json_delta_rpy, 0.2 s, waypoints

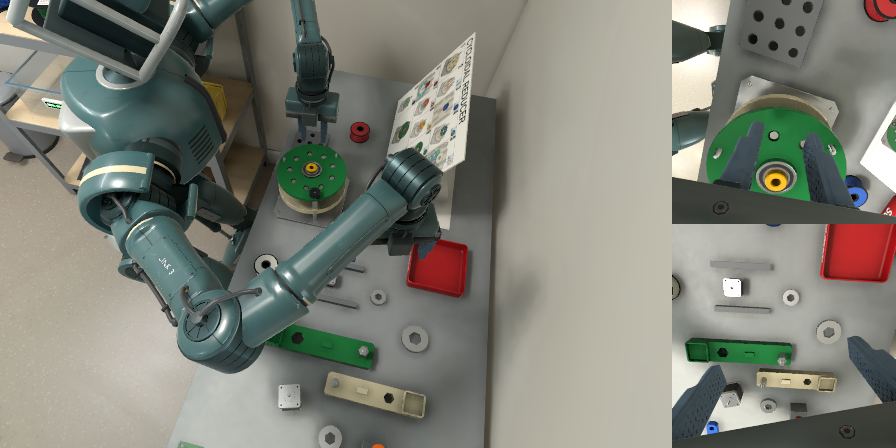R 464 -322 263, -1 -1 -100, 100 -2 -1, 110. L 355 47 157, 0 1 -100, 98 -22 0, 36. Base. Camera 330 -622 883, 7 50 -86, 100 -8 3

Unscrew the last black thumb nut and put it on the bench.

{"right": {"position": {"x": 0.0, "y": 0.1, "z": 0.6}, "rotation": {"roll": 0.0, "pitch": -0.1, "yaw": 0.7}}, "left": {"position": {"x": -1.2, "y": -36.4, "z": -0.1}, "rotation": {"roll": -0.5, "pitch": -0.1, "yaw": -9.0}, "grip": 0.32}, "base": {"forward": 0.2, "left": 0.5, "turn_left": 0.0}}
